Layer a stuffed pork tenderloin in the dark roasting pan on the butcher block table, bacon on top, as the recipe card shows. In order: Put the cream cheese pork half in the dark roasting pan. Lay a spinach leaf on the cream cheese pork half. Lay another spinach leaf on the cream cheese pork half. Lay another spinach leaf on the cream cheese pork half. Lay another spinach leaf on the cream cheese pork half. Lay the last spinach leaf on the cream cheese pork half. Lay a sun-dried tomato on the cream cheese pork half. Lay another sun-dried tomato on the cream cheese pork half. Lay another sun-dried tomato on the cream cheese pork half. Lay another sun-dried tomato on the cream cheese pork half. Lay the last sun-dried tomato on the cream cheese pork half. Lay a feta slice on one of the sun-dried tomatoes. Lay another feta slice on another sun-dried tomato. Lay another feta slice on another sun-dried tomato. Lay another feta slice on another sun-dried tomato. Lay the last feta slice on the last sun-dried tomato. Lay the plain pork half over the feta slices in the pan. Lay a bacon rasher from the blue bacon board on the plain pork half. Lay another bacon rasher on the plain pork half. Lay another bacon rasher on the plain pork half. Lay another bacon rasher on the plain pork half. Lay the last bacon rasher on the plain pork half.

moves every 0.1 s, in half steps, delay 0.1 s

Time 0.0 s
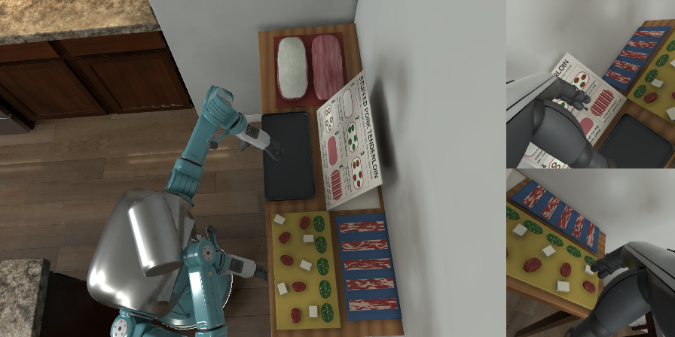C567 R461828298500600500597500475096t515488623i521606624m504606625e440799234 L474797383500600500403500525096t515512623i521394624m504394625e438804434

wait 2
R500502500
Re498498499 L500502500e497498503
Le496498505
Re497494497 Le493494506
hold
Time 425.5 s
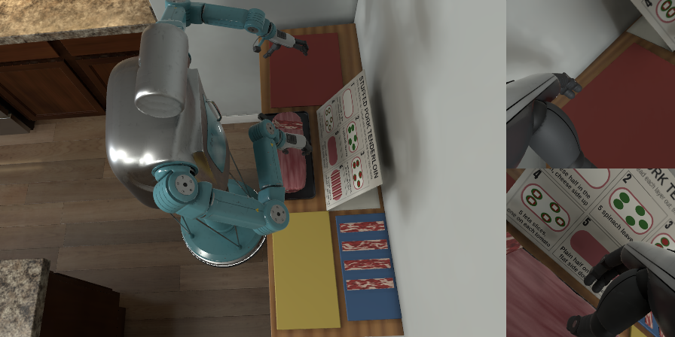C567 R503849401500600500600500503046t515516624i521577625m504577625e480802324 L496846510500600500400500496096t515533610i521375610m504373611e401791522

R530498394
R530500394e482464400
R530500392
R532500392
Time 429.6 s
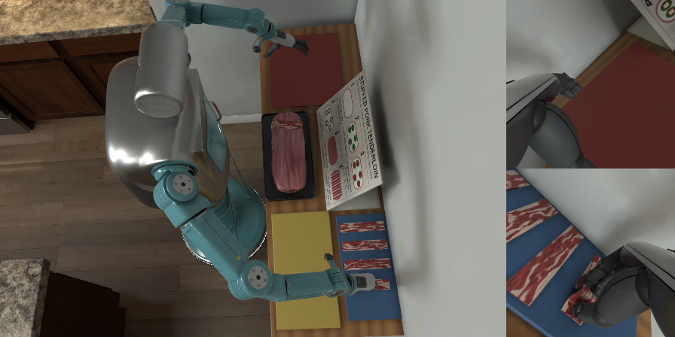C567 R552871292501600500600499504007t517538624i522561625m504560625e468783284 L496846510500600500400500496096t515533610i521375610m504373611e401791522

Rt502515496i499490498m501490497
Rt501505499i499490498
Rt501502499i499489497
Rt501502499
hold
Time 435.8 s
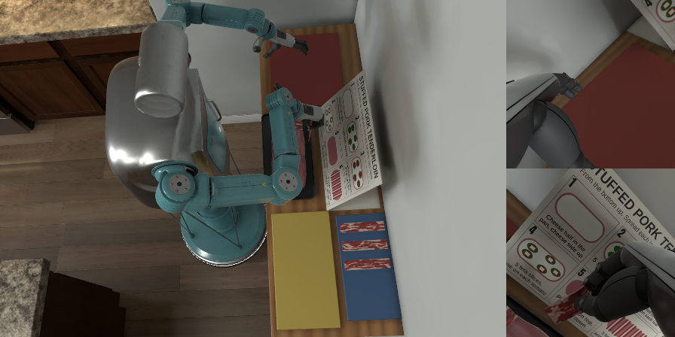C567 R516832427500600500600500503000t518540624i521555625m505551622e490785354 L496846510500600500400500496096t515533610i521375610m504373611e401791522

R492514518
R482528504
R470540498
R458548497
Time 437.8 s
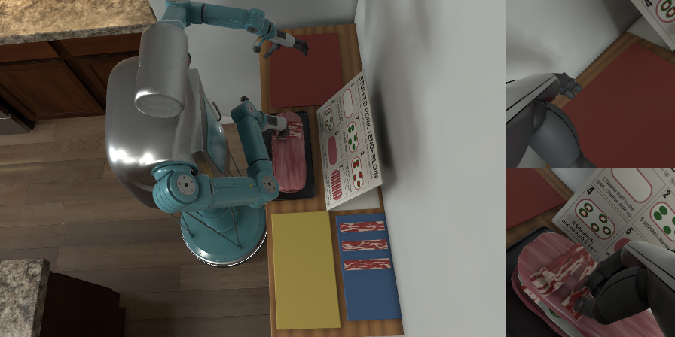C567 R486856429500600500600500503014t515533624i521561625m504562626e473807356 L496846510500600500400500496096t515533610i521375610m504373611e401791522

R514484500t500487500i500512500m500513500
R526470496
R538464477t500498500m500505500
R543466453m500501500
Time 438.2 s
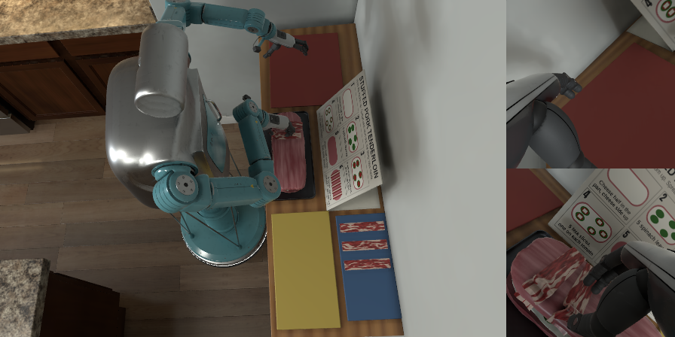C567 R490852429500600500600500503045t515517624i521576625m504577625e476805354 L496846510500600500400500496096t515533610i521375610m504373611e401791522

R541480425
R533494407e521490406
R532500396e518486396
R534500397e510482394
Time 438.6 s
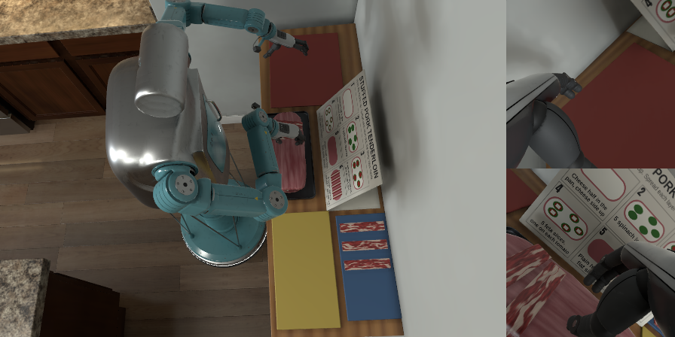C567 R497849415500600501600500503045t515517624i521577625m504577625e480804340 L496846510500600500400500496096t515533610i521375610m504373611e401791522

R534500397
R534500397
R534502395
R534502395e482464400
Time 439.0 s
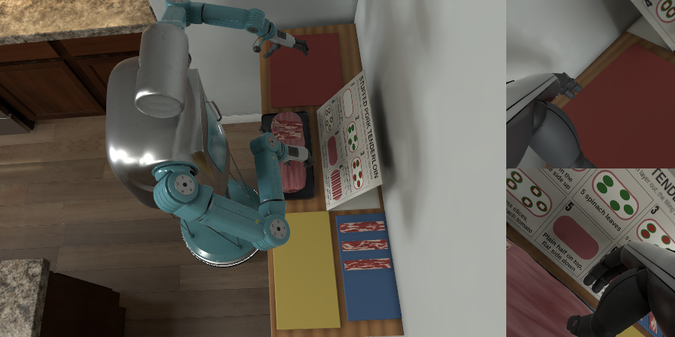C567 R505848390501600501600499503045t515517624i521577625m504577625e479798312 L496846510500600500400500496096t515533610i521375610m504373611e401791522

R534502397e477458404
R534500399e469458410
R536502399e463456417
R542504399
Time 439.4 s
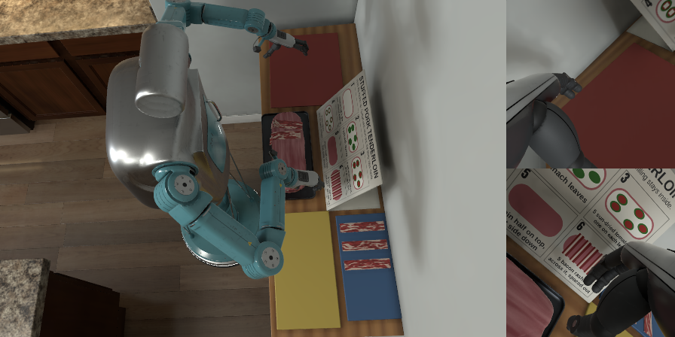C567 R512849367500600500600500503045t515517624i521577625m504577625e473789292 L496846510500600500400500496096t515533610i521375610m504373611e401791522

R548508401498498500500
R550514403
R555518409500500500500
R559522413
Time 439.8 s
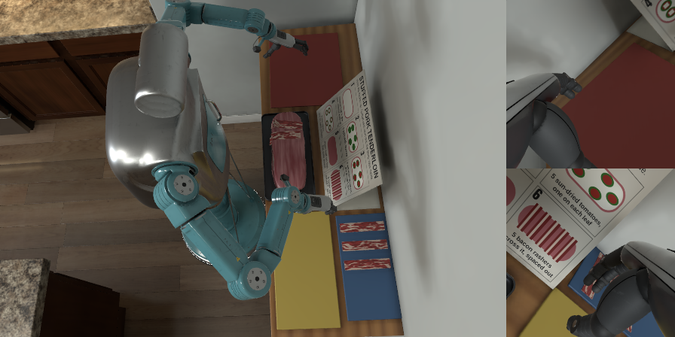C567 R521851349500600500600500504045t515517624i521577625m504577625e467783283 L496846510500600500400500496096t515533610i521375610m504373611e401791522

R563526415
R563526417e498484492
R565526419
R565526421
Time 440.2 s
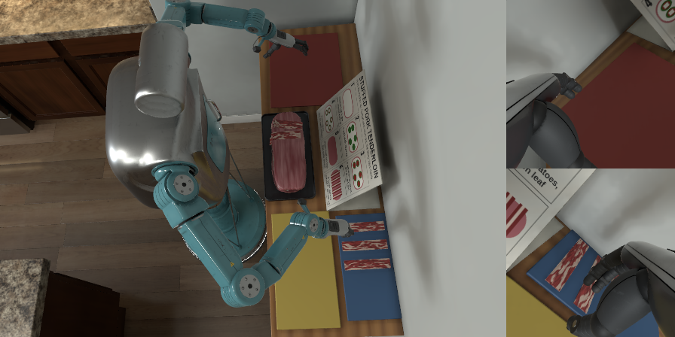C567 R535857328500600500600500504045t515517624i521577625m504577625e464779279 L496846510500600500400500496096t515533610i521375610m504373611e401791522

R559526427
R553522433
R543518445
R533514458
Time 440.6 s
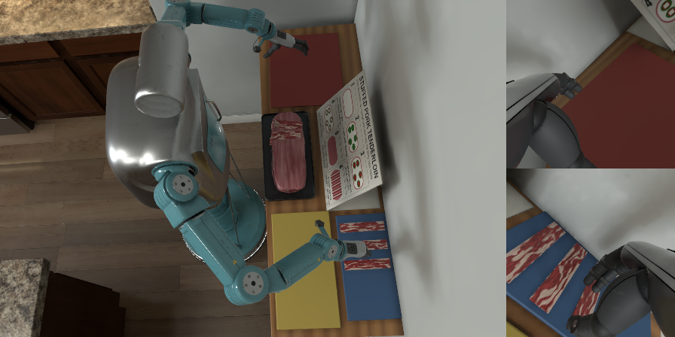C567 R548862313500600500600500504045t515517624i521577625m504577625e467779282 L496846510500600500400500496096t515533610i521375610m504373611e401791522

R518508476
hold
hold
hold
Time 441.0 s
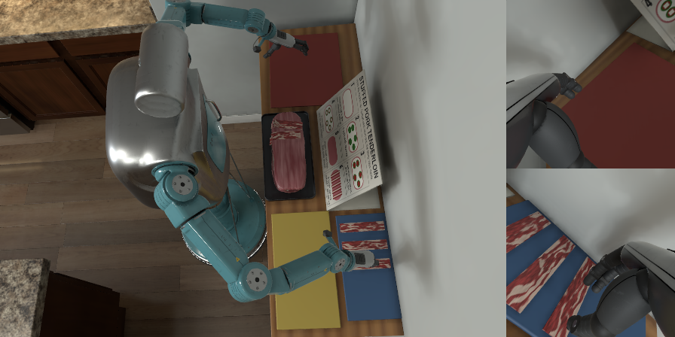C567 R551863309500600500600500504045t515517624i521577625m504577625e468780283 L496846510500600500400500496096t515533610i521375610m504373611e401791522

hold
R500514500
R500530500
R500538500
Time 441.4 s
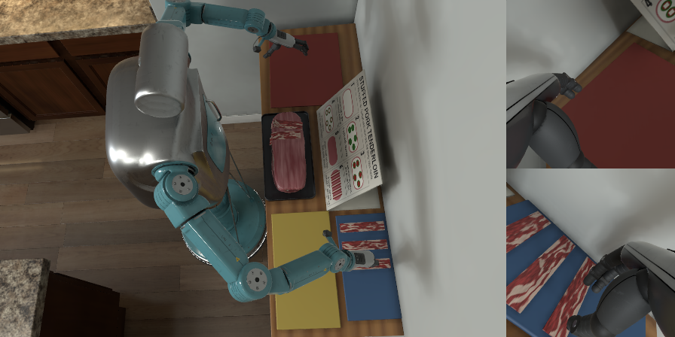C567 R551865309500600500600500504045t515517624i521577625m504577625e469781284 L496846510500600500400500496096t515533610i521375610m504373611e401791522

R500536500
R500528500
R500518500
R500510500
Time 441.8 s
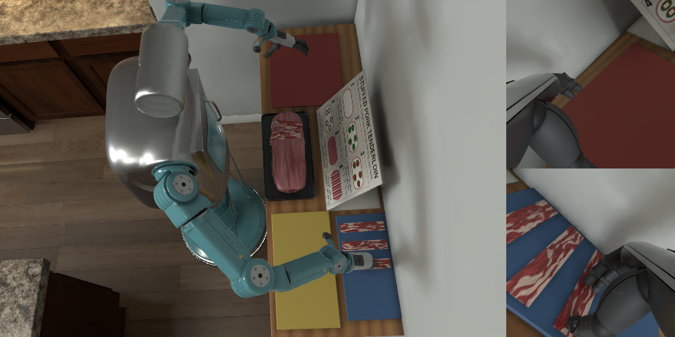C567 R551871309500600500600500504045t515516624i521576625m504576625e470784286 L496846510500600500400500496096t515533610i521375610m504373611e401791522

hold
hold
Rt501506500i500492500m500493500
Rt501512501i502493501m500493502
Rt501514501i501492501m500492501
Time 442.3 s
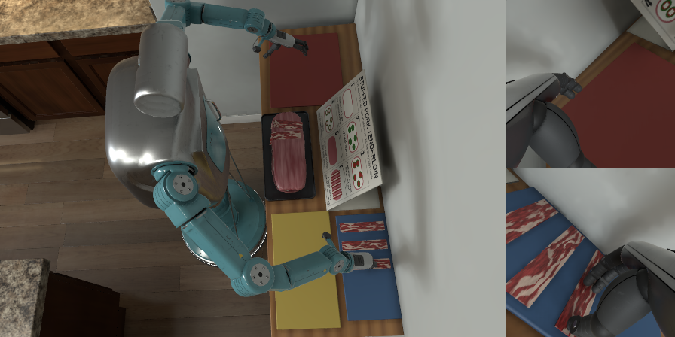C567 R551871309501600500600499504043t515517624i521575625m504575625e470784286 L496846510500600500400500496096t515533610i521375610m504373611e401791522

Rt502514500i500491500m500491500
Rt503516499i499490499m500490499
Rt503517498i499489498m500490498
Ri499489497m500489497
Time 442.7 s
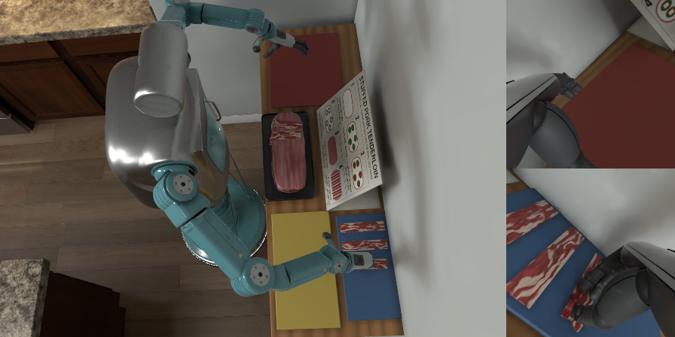C567 R551871309500600500600500504012t516535625i522562625m504561625e470784286 L496846510500600500400500496096t515533610i521375610m504373611e401791522

Ri499489497m501490497
Ri499490497
hold
Rm500498499
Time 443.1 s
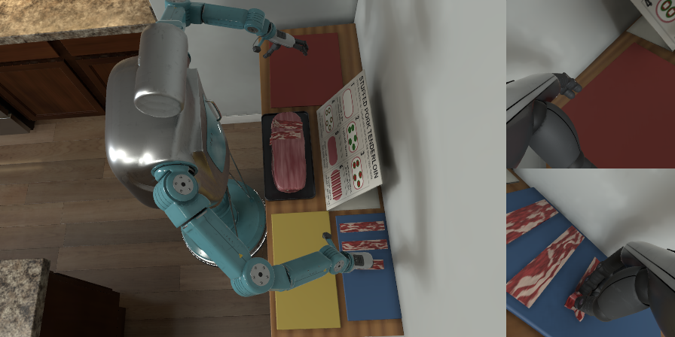C567 R551871309501600500600499504000t517541624i521555625m505552623e470784286 L496846510500600500400500496096t515533610i521375610m504373611e401791522

hold
R498508498
R498496498
R496480498
R494458500e490470476
R490440502t501505498i500493497e486460470
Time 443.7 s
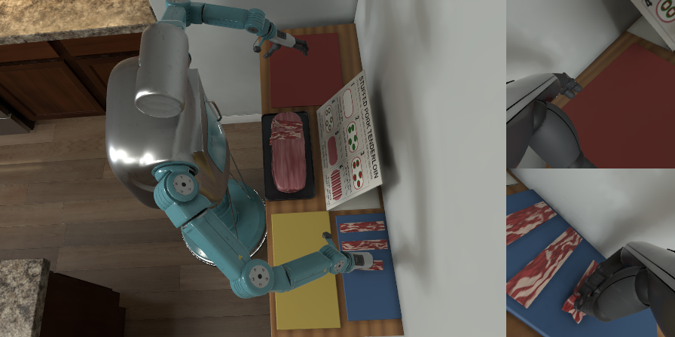C567 R551867309500600500600500504000t517540625i521554624m505551622e469781284 L496846510500600500400500496096t515533610i521375610m504373611e401791522

R474424498
R456416495
R444416495
R442418499
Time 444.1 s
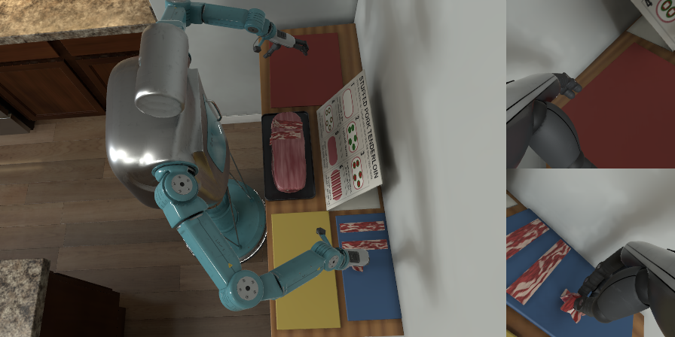C567 R543850309501600500600499504000t518539624i521554624m505550622e460772274 L496846510500600500400500496096t515533610i521375610m504373611e401791522

R446430499
R456444499
R474468500
R490488500
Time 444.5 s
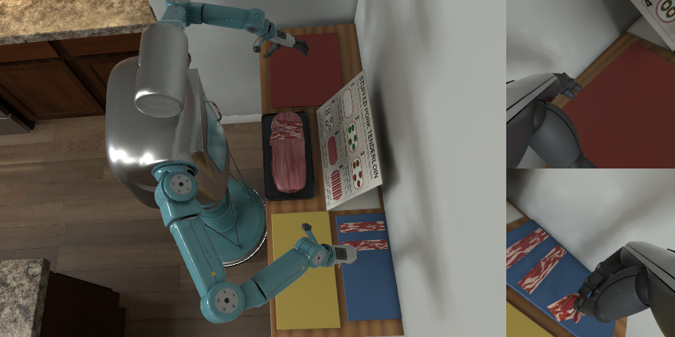C567 R534839308501600500600499504000t518539624i521554624m505550622e453766269 L496846510500600500400500496096t515533610i521375610m504373611e401791522

hold
hold
hold
hold
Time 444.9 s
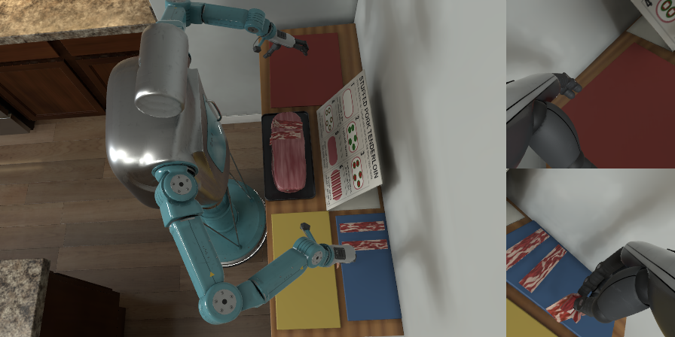C567 R533838308500600500600500504000t518539624i521554624m505550622e452765268 L496846510500600500400500496096t515533610i521375610m504373611e401791522

hold
hold
hold
hold
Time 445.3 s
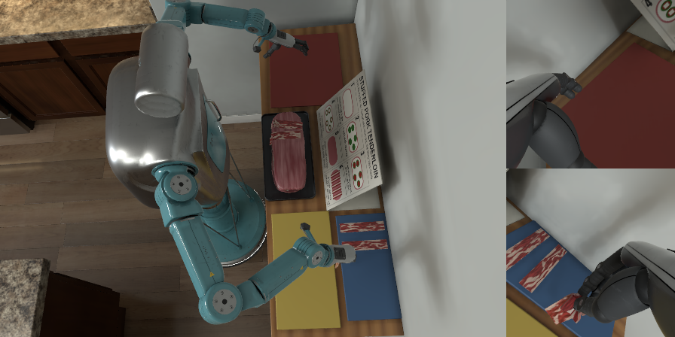C567 R533838308500600500600500504000t518539624i521554624m505550622e452765268 L496846510500600500400500496096t515533610i521375610m504373611e401791522

hold
hold
hold
hold
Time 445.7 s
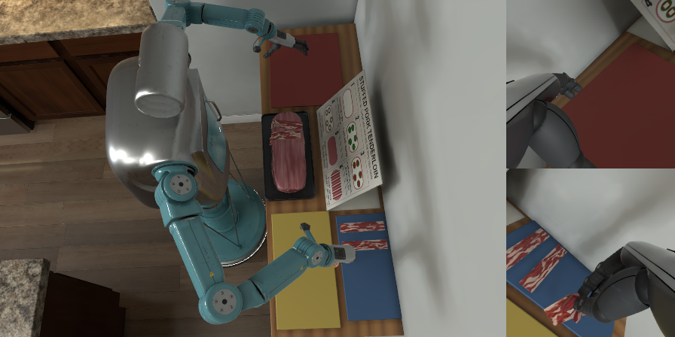C567 R533838308500600500600500504000t518539624i521554624m505550622e452765268 L496846510500600500400500496096t515533610i521375610m504373611e401791522

hold
hold
hold
R494496526
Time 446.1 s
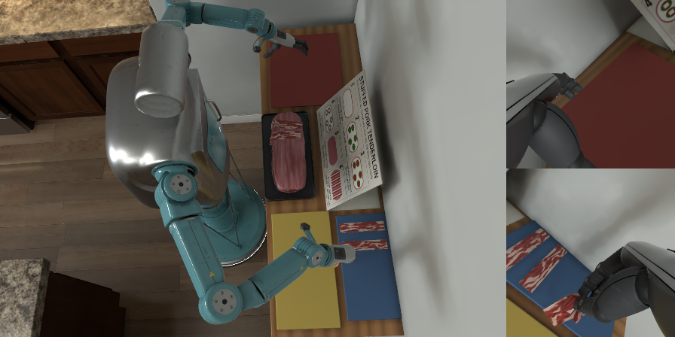C567 R533838308500600500600500504000t518539624i521554624m505550622e452765268 L496846510500600500400500496096t515533610i521375610m504373611e401791522

R487492554
R483488578
R481488590
R478486600e542516525
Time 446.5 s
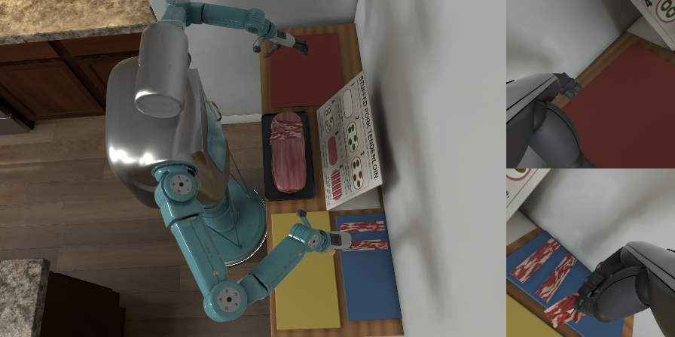C567 R530836323500600500600500504000t518539624i521554624m505550622e456768271 L496846510500600500400500496096t515533610i521375610m504373611e401791522

R476482606e552516533
R476482608
R476486610
R478488610500502500500
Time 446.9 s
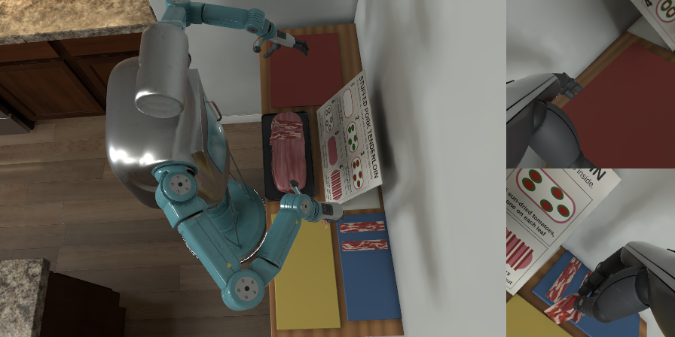C567 R525833346500600500600500504000t518539624i521554624m505550622e468773280 L496846510500600500400500496096t515533610i521375610m504373611e401791522

R478490612
R480494612e565528581
R484498612e561524589
R488500612e555524597
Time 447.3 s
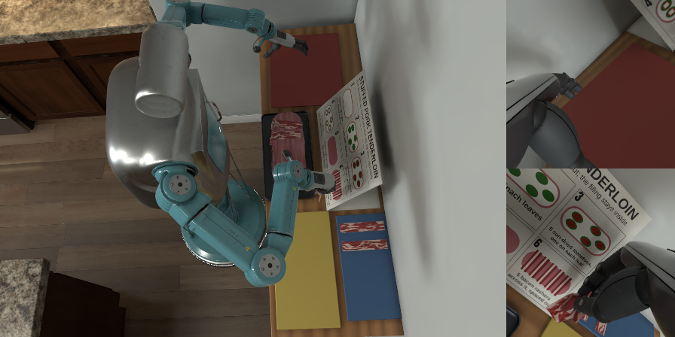C567 R521831370500600500600500503000t518539624i521554624m505550622e482779297 L496846510500600501400500496096t515533610i521375610m504373611e401791522

R486502612e546524601
R486504610e538522605
R486502610e528518606
R488502604e520514602
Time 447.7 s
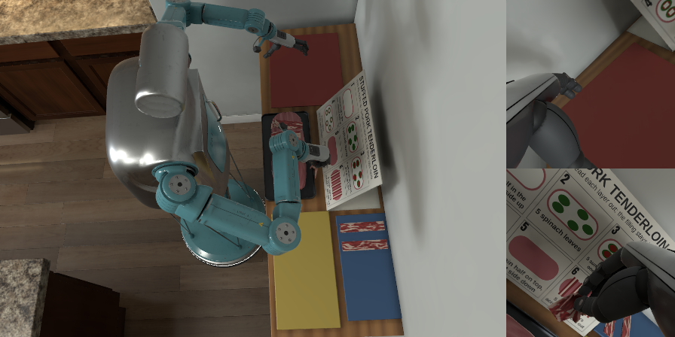C567 R518832393500600500600500503000t518539624i521554624m505550622e490784319 L496846510500600501400500496096t515533610i521375610m504373611e401791522

R491502596e513510594
R491502582e507506580
R493500568
R493500550
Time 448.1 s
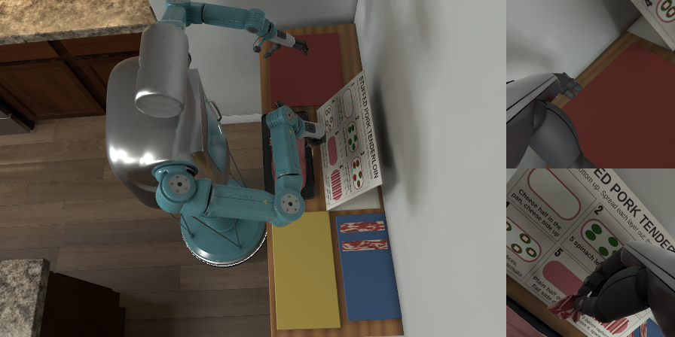C567 R516832411500600500600500503000t518539624i521554624m505550622e492785337 L496846510500600500400500496096t515533610i521375610m504373611e401791522

R493502534
R492514516
R486528506
R472540500
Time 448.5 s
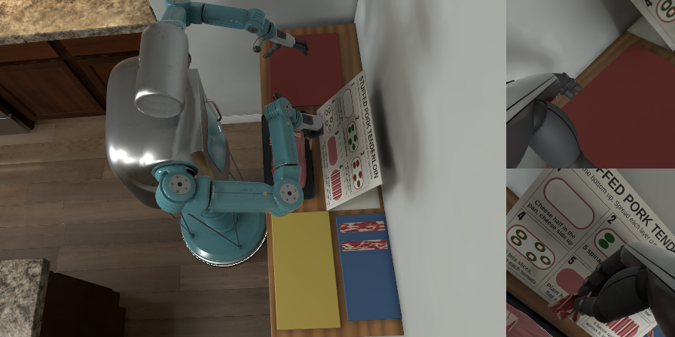C567 R514835416500600500600500503000t518539624i521554624m505550622e491787342 L496846510500600500400500496096t515533610i521375610m504373611e401791522

R460546497
R452548497
R448550497e484528502
R446550499e484526504
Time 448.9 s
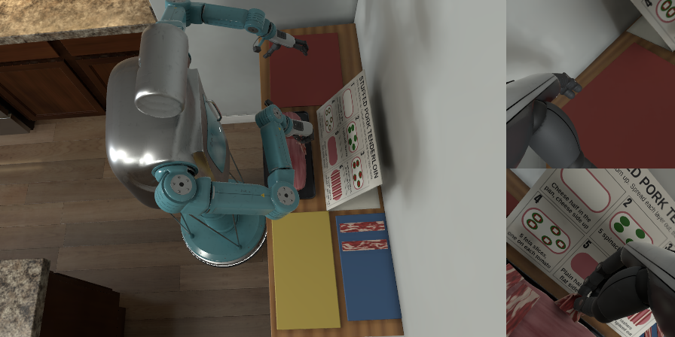C567 R505845416500600500600500503000t518539624i521554624m505550622e487794342 L496846510500600500400500496096t515533610i521375610m504373611e401791522

R446546499
R444540497
R444534497
R452526499
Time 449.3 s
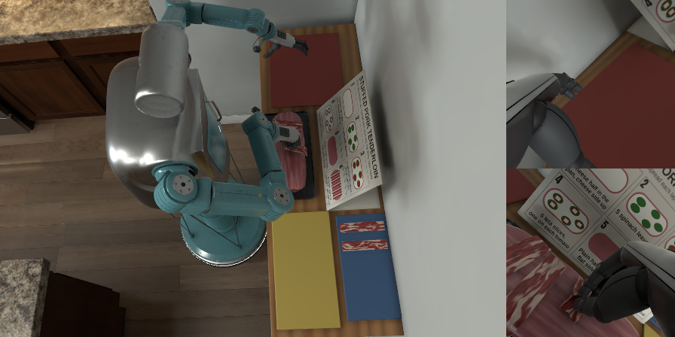C567 R493854415501600500600499503000t518539624i521554624m505550622e483800343 L496846510500600500400500496096t515533610i521375610m504373611e401791522

R462518499
R480510500
hold
hold
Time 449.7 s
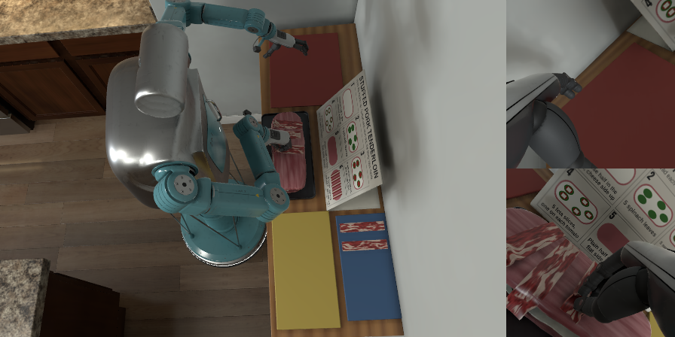C567 R488856415500600500600500503000t518539624i521554624m505550622e481802343 L496846510500600500400500496096t515533610i521375610m504373611e401791522

hold
Rt497492500i500509502m499511503
Rt496484500i500517502m499517504
Rt497477499i500524501m500515502
R502496498t499482500m500514501
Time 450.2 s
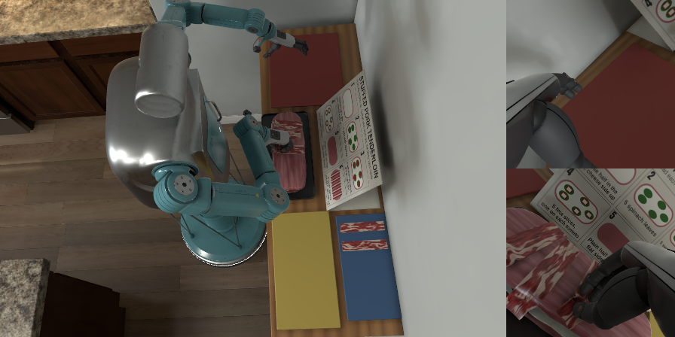C567 R488856415500600500600500503020t515529624i521565626m504563625e481802343 L496846510500600500400500496096t515533610i521375610m504373611e401791522

R512482498t501491500i500508500m500512500
R526468494i500501500e520476490
R538464471
R545468441
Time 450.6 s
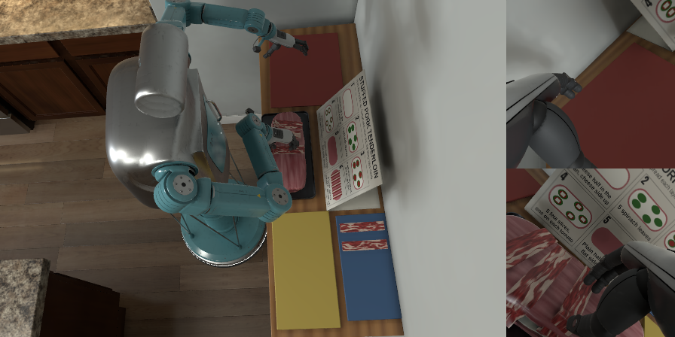C567 R493851413500600500600500503046t515516624i521577625m504577625e484798340 L496846510500600500400500496096t515533610i521375610m504373611e401791522

R545482415
R544494401e506472394
R542498395e498466388
R540500393500498500500e488464390
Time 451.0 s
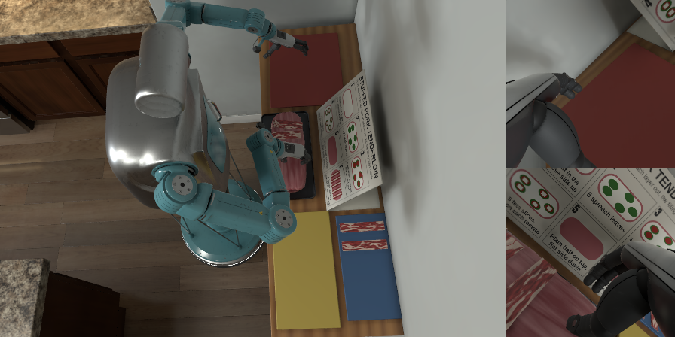C567 R502848393500600500600500503046t515516624i521577625m504577625e485793319 L496846510500600500400500496096t515533610i521375610m504373611e401791522

R540502391e476464390
R540502389e468462395
R542502391e461460403
R544504395e457460415
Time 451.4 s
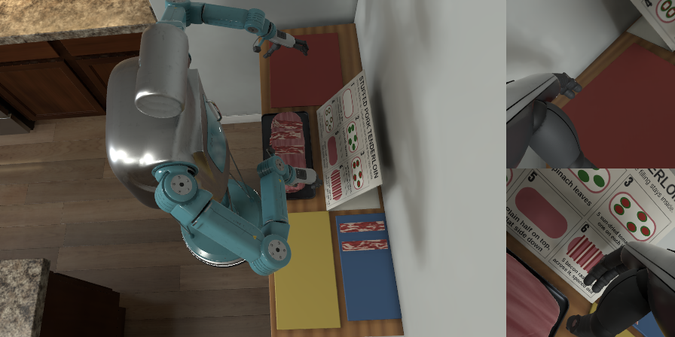C567 R511849369500600500600500504046t515516624i521577625m504577625e479784296 L496846510500600500400500496096t515533610i521375610m504373611e401791523

R554508399e459462429
R559514403e465466445
R567522409
R575528417
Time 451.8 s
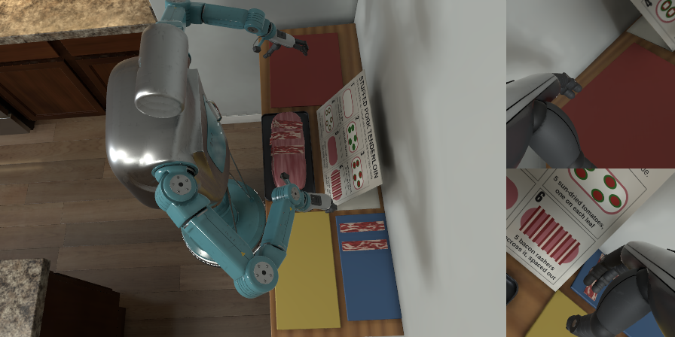C567 R523852348500600500600500504046t515516624i521577625m504577625e471777284 L496846510500600500400500496096t515533610i521375610m504373611e401791522

R579532425
R581534429
R581532435
R575530443
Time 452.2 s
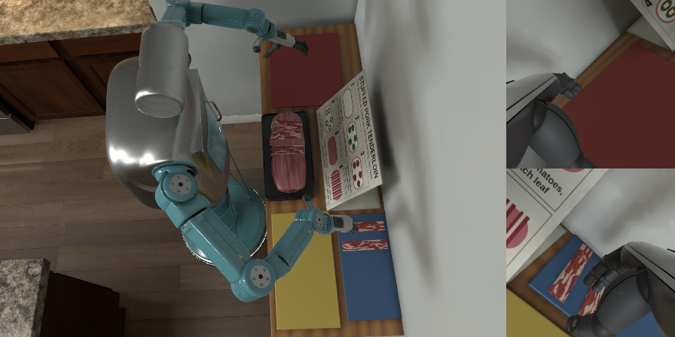C567 R538858335500600500600500504046t515516624i521577625m504577625e471777283 L496846510500600500400500496096t515533610i521375610m504373611e401791522

R561526453
R545518465e518498516
R524510482
R508502494
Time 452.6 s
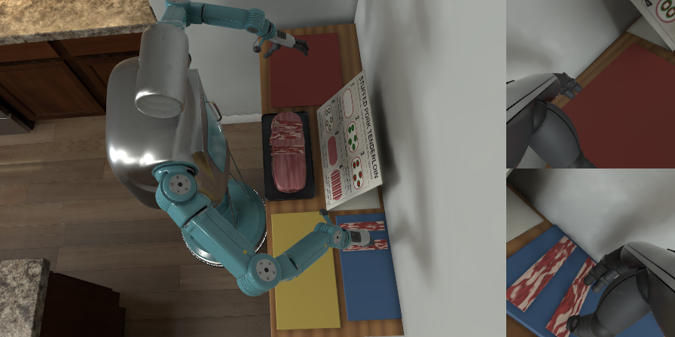C567 R550863326500600500600500504046t515516624i521577625m504577625e475777287 L496846510500600500400500496096t515533610i521375610m504373611e401791523

hold
R498500500500498500500
hold
hold
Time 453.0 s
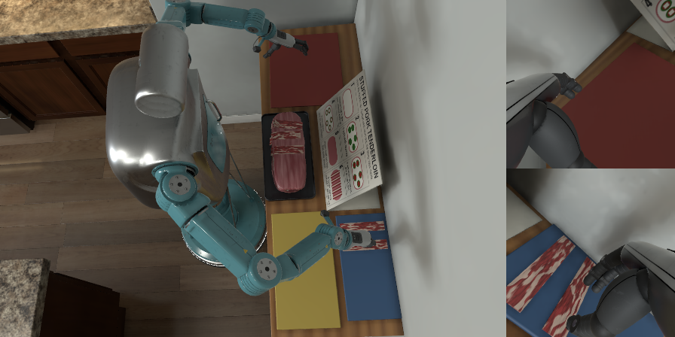C567 R550863325500600500600500505046t515516624i521577625m504577625e475777287 L496846510500600500400500496096t515533610i521375610m504373611e401791523

R500514500
R500530500500502500500
R498536500
R500534498
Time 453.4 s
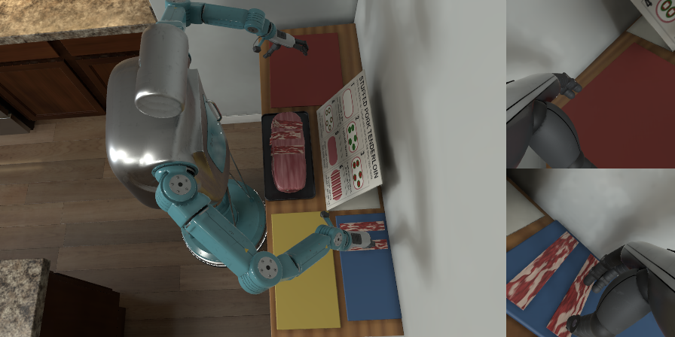C567 R550867325500600500600500504046t515516624i521577625m504577625e475779289 L496846510500600500400500496096t515533610i521375610m504373611e401791523

R500528498
R500520500
hold
R498508500t500501500
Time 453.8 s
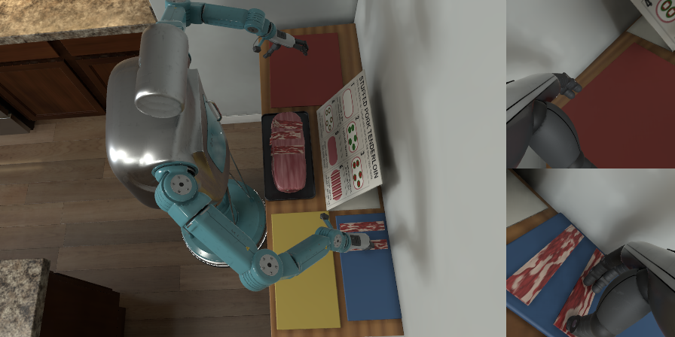C567 R550871325500600500600500504046t515516624i521576625m504577625e475782291 L496846510500600500400500496096t515533610i521375610m504373611e401791523

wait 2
Rt501514500i501493501m500492501
Rt501514501i502492501
Rt501514500i501491500m500492500
Rt502515499i500489499m500490499
